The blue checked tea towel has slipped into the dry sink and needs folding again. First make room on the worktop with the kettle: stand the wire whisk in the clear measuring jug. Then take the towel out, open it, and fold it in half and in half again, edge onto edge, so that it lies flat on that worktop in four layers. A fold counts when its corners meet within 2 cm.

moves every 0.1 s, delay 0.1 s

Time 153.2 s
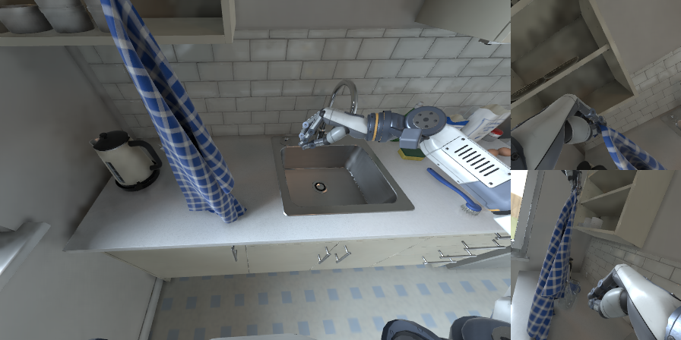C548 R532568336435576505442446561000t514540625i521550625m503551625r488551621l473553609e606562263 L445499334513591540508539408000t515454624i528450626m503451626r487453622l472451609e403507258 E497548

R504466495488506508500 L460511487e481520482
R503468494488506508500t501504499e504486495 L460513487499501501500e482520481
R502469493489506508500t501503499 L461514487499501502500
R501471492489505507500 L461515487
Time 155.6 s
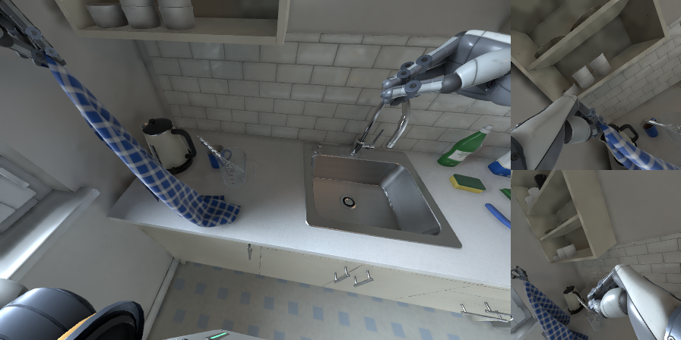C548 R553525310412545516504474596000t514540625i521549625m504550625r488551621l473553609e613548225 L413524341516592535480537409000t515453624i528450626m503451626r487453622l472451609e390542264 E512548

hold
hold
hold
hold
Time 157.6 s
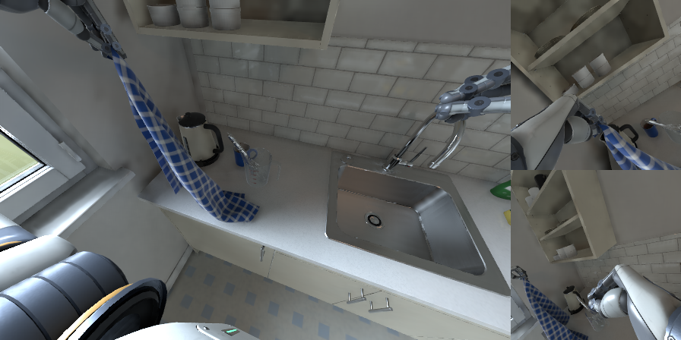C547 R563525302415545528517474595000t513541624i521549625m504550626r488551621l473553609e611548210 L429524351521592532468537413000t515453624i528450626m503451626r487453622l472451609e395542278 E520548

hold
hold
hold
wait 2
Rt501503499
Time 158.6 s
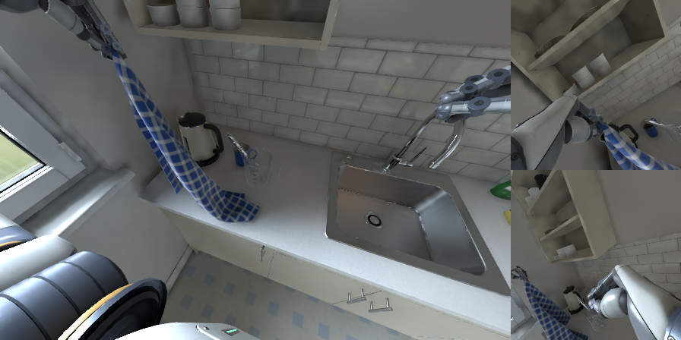C547 R563525302415545528517474595000t513540624i521549625m504550626r488551621l473553609e611548210 L429524351521592532468537413000t515453624i528450626m503451626r487453622l472451609e395542278 E520548

hold
hold
hold
hold
hold
Ri501502500
hold
hold
hold
hold
hold
hold
hold
hold
hold
hold
hold
hold
hold
hold
hold
hold
hold
hold
hold
Ri500502500
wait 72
Ri501502500
hold
hold
Rt500503499
hold
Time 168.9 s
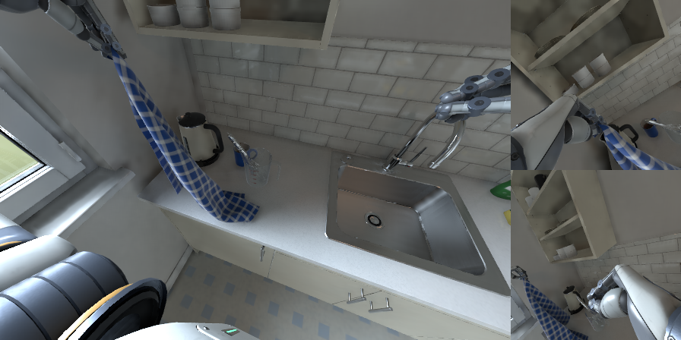C547 R563525302415545528517474595000t513540624i522549625m504550625r488551621l473553609e611548210 L429524351521592532468537413000t515453624i528450626m503451626r487453622l472451609e395542278 E520548

hold
Ri500502500
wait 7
Rt501504498
Rt501504498
Rt501504499
Rt501505499i500501500m500499499
R497504502500500499500t501504499i500504501m500501499r500502500l499502501
R492512504499500496500t500494501i501511502m500509501r499510501l498509501
R486522507497501493500t500482500i502521502m500517501r500518501l499515501
R480532511496502490500t500477500i502526501m500520501r500521500l500518500
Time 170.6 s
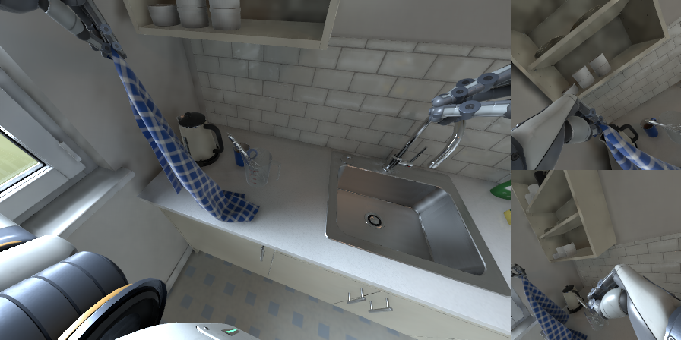C547 R562528303416547527516474595000t513540624i522550626m504552625r487553622l472555610e611549211 L429524351521592532468537413000t515453624i528450626m503451626r487453622l472451609e395542278 E520548

R475538513496502488500t501482500i499519499m500516500r501514499
R473540514496502487500i498510498r500508499l501509499
R473541514496502487500t501498500l501506499
R473542514496502487500
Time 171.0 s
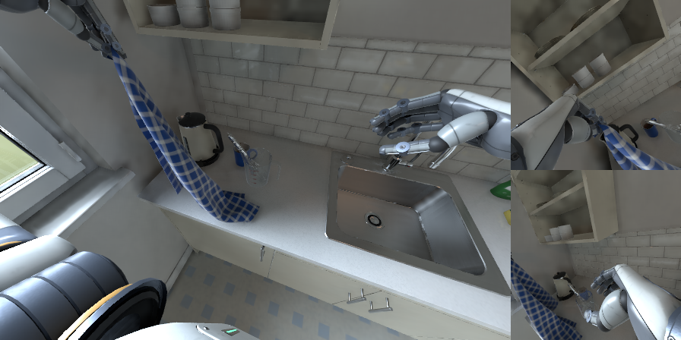C547 R552544308426562526515478596040t514519624i522575626m504573626r488573621l472573610e612551218 L429524351521592532468537413000t515453624i528450626m503451626r487453622l472451609e395542278 E520548

R474541513496502487500e496505532
R474541514496502487500t501501500i500499500e494506535
R473541514497502487500
R473541514497502487500
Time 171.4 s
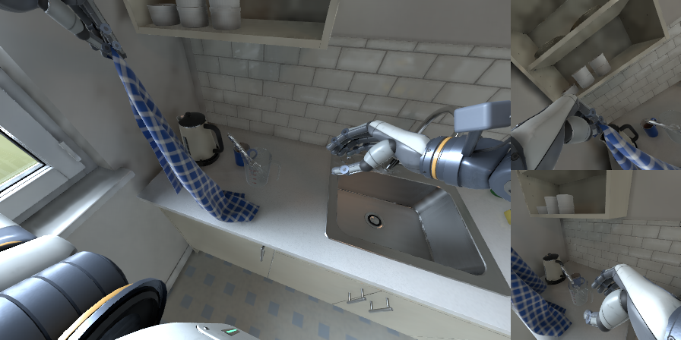C547 R541563314440577522513482597040t514519624i521575626m504574626r487575621l473577609e610553232 L429524351521592532468537413000t515453624i528450626m503451626r487453622l472451609e395542278 E520548

R473541514496502487500
R473542515496502487500
R473542515496502488500
R474542514497502488500
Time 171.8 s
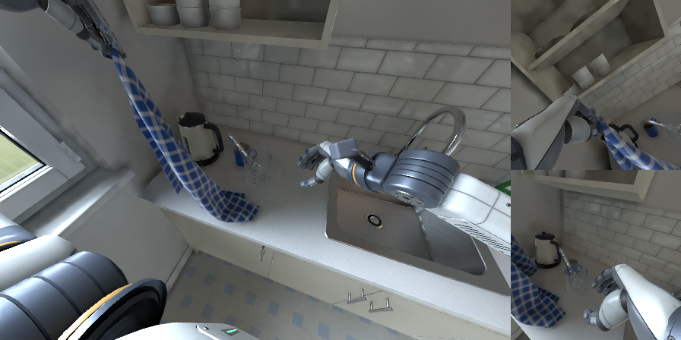C547 R529582321457589518512486598039t515519624i521574626m504574626r487575621l473577609e602560251 L429524351520592532468537413000t515453624i528450626m503451626r487453622l472451609e395542278 E520548

R473543514497502488500e471514533
R474542514497502489500e468512530
R474542514497501490500e466514526
R474543513497501490500e463516523
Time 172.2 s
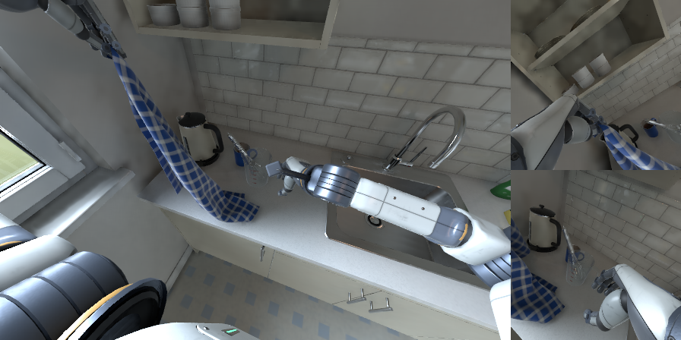C547 R518602327474596514513489599039t515519624i521574626m504574626r487575621l473577609e589566266 L429524351520592532468537413000t515453624i528450626m503451626r487453622l472451609e395542278 E520548

R474544513497502490500e460515521
R475544514497502491500
R475543514497501491500
R476542513497501492500
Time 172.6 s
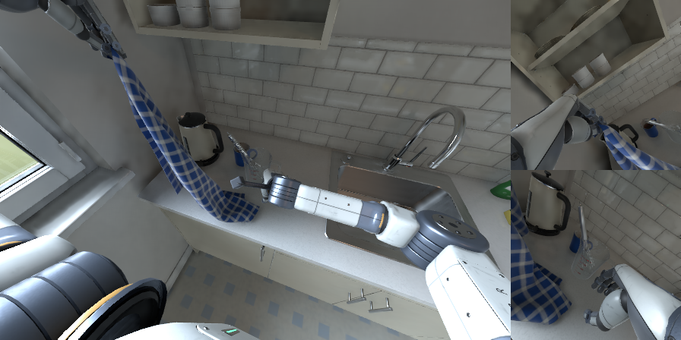C547 R507621333489599509513493599039t515519624i521574626m504574626r487575621l473577609e572573275 L429524351520592532468537413000t515453624i528450626m503451626r487453622l472451609e395542278 E520548

R478537512498501493500e460518503
R484528509499501495500e469516499
R490518505499500497500e480510498
R496508502
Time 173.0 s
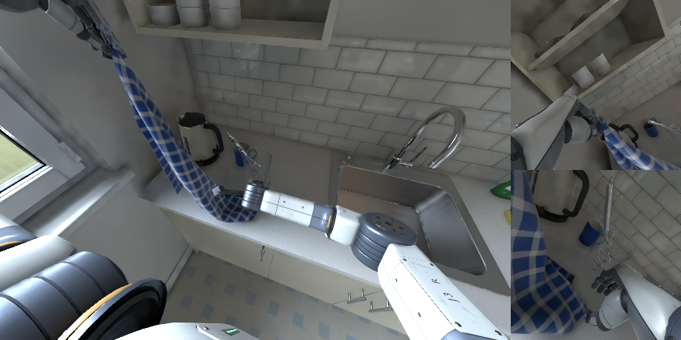C547 R499637338500600505514495599039t515519624i521574626m504574626r487575621l473577609e555580277 L429524351521592532468537413000t515453624i528450626m503451626r487453622l472451609e395542278 E520548

R500502501
hold
hold
hold
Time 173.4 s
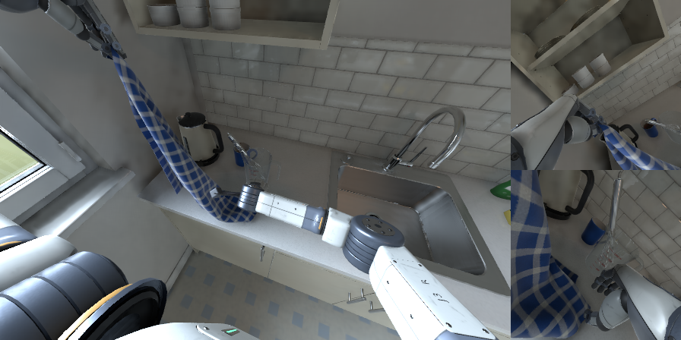C547 R498639339501600505513495599039t515519624i521574626m504574626r487575621l473577609e552581277 L429524351521592532468537413000t515453624i528450626m503451626r487453622l472451609e395542278 E520548

hold
R500507500
R500515501e495510495
R500518501e494515492
R501518501
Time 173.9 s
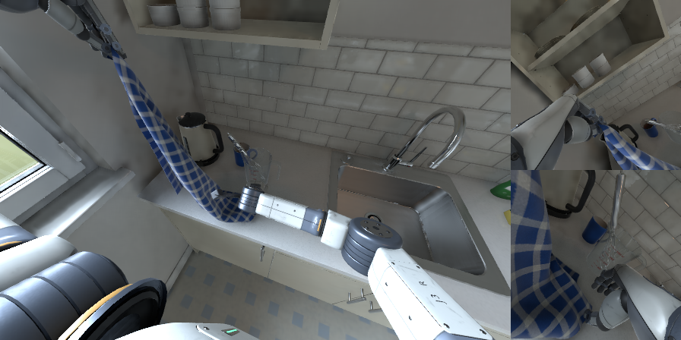C547 R498644339501600505514495599039t515519624i521574626m504574626r487575621l473577609e551585275 L429524351521592532468537413000t515453624i528450626m503451626r487453622l472451609e395542278 E520548

R500518501
R500516501
R500509500
hold
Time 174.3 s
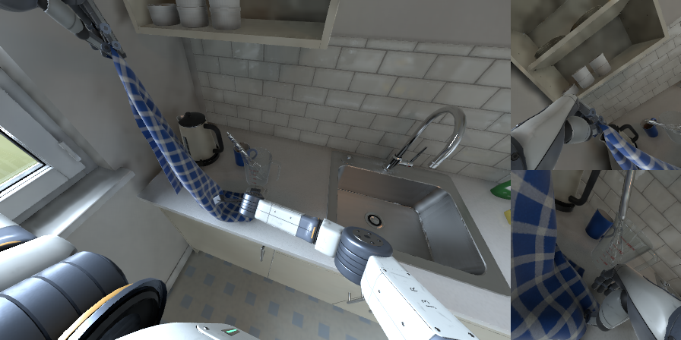C547 R498650339501600505513495599039t515519624i521574626m504574626r487575621l473577609e549587274 L429524351521592532468537413000t515453624i528450626m503451626r487453622l472451609e395542278 E520548

hold
hold
R500502500
R500503500
R500503500
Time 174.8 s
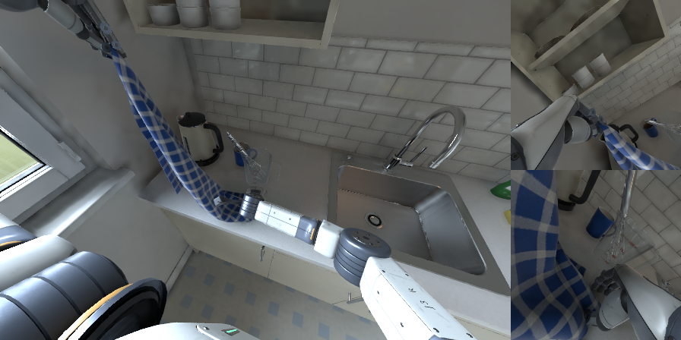C547 R498651339501600505513495599039t515519624i521574626m504574626r487575621l473577609e549587274 L429524351521592532468537413000t515453624i528450626m503451626r487453622l472451609e395542278 E520548

R501503500
R501504500
Rt500505500i500494500m500494499r500495500l500494500
Rt500505500
R501503500i500494500m500494500l500494500
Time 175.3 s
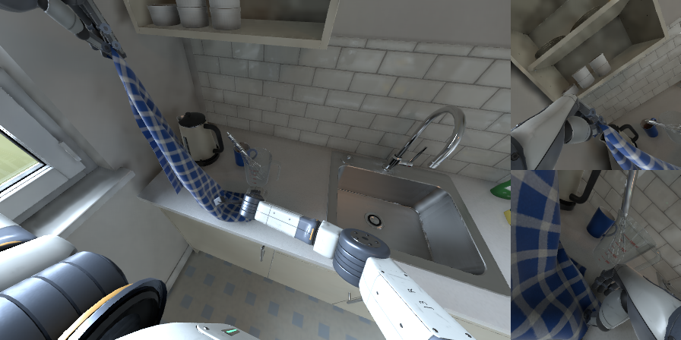C547 R498651339501600505513495599038t515520624i521573626m504573626r487574621l473576609e548587274 L429524351521592532468537413000t515453624i528450626m503451626r487453622l472451609e395542278 E520548

Rt500504500i500494500m500495500r500495500l500495500
Rt500504500i500494500m500495500l500495500
Rt500504500i500494500m500495500r500496500l500495500
Rt500504500i500494500m500495500r500495500l500495500
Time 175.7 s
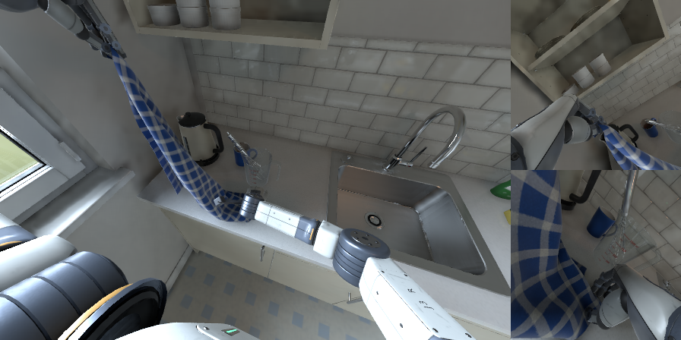C547 R498651339501600504513496599025t515524624i521564626m504564625r487567621l472568609e548588274 L429524351521592532468537413000t515453624i528450626m503451626r487453622l472451609e395542278 E520548

Rt500505500i500494500m500495500l500495500
Rt500505500i500494500m500495500r500495500l500495500
Rt500505500i500493500m500495500r500495500l500495500
Rt500506500i500493500m500494500r500495500l500495500
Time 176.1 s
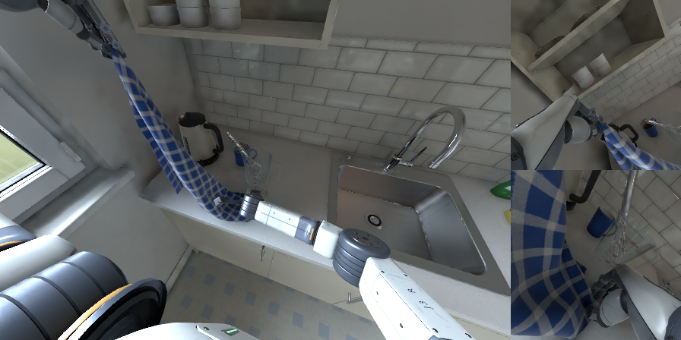C547 R498651339501600505513495599015t515528625i521557626m504559626r487562621l472562609e548588274 L429524351521592532468537413000t515453624i528450626m503451626r487453622l472451609e395542278 E520548

R501504500t500506500i500493499m500494500r500495500l500495500
Rt500506500i500492498m500494500r500495500l500495500
R501503500t500507500m500494500r500495500l500495500
Rt500507500m500494500r500495500l500495500
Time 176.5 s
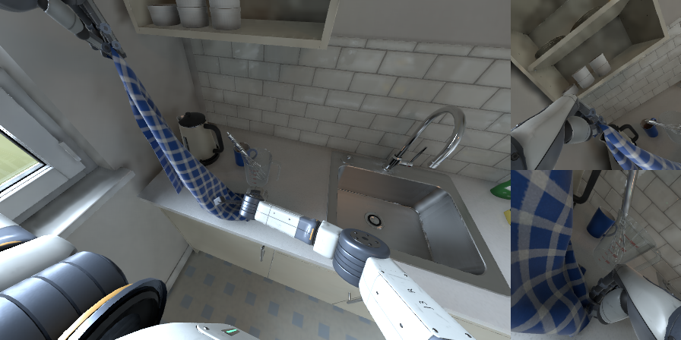C547 R498651339501600505513495599004t515532625i522550626m504552626r487555622l472556609e548588274 L429524351521592532468537413000t515453624i528450626m503451626r487453622l472451609e395542278 E520548

Rt501508498i499496499m500498499r500492500l500494500
Rt502518494i498490496m501495497
Rt503526490i498486494m501493496
Rt503527490i498486494
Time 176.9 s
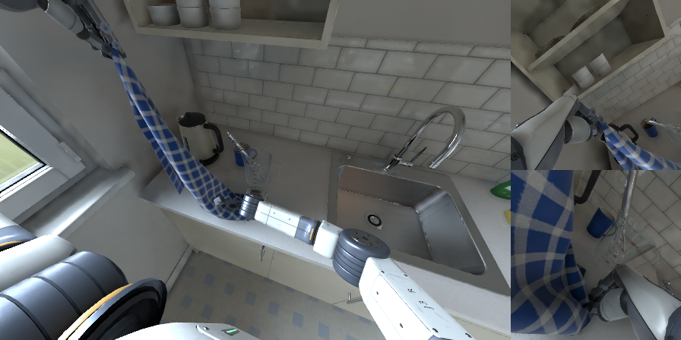C547 R498651339501600505513495599000t514534625i521549625m504548625r487548622l472549609e548588274 L429524351521592532468537413000t515453624i528450626m503451626r487453622l472451609e395542278 E520548

hold
hold
Rt504526490
Ri495490495
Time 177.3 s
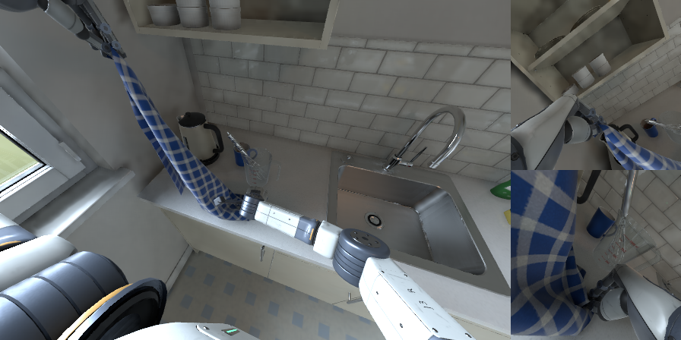C547 R498651339501600505513495599000t514536625i525546624m505547625r487547622l472549609e548588274 L429524351521592532468537413000t515453624i528450626m503451626r487453622l472451609e395542278 E520548

hold
hold
R504493498
R509485495
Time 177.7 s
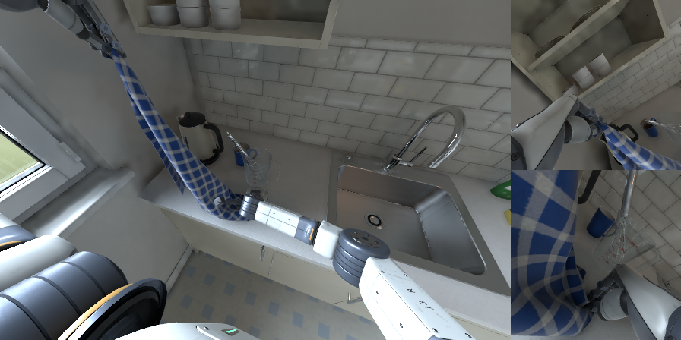C547 R498651339501600505513495599000t514536625i524545624m505547625r487547622l472549609e548588274 L429524351521592532468537413000t515453624i528450626m503451626r487453622l472451609e395542278 E520548

R512478494
R512475493
R510476494
R509481495
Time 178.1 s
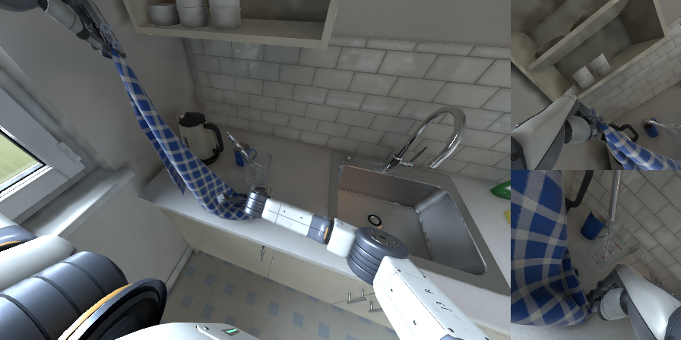C547 R502643337501600505514495599000t514537625i524545624m505548625r487547622l472549609e556586274 L429524351521592532468537413000t515453624i528450626m503451626r487453622l472451609e395542278 E520548

R505490497
hold
hold
hold
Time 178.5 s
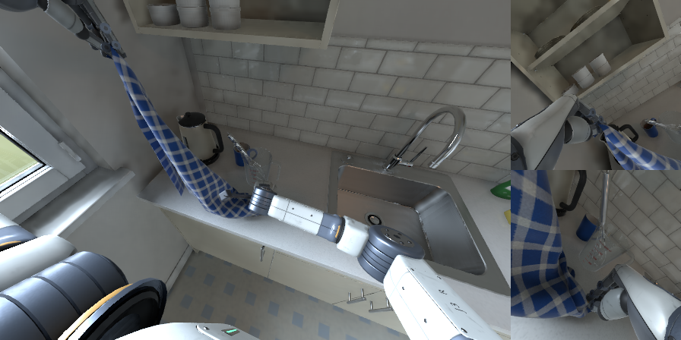C547 R505637335501600505514495599000t514537625i524545624m505548625r487547622l472549609e560584274 L429524351521592532468537413000t515453624i528450626m503451626r487453622l472451609e395542278 E520548

R500500500
hold
hold
hold
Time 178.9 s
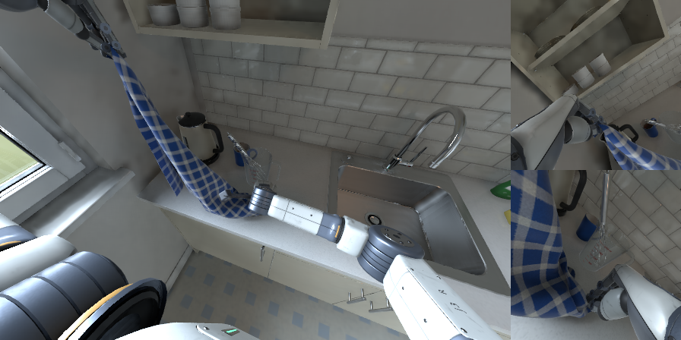C547 R505637335501600505513495599000t514537625i524545624m505548625r487547622l472549609e560584274 L429524351521592532468537413000t515453624i528450626m503451626r487453622l472451609e395542278 E520548

hold
hold
R508493497501500502500e513496498
R517486493502500504500e526495494
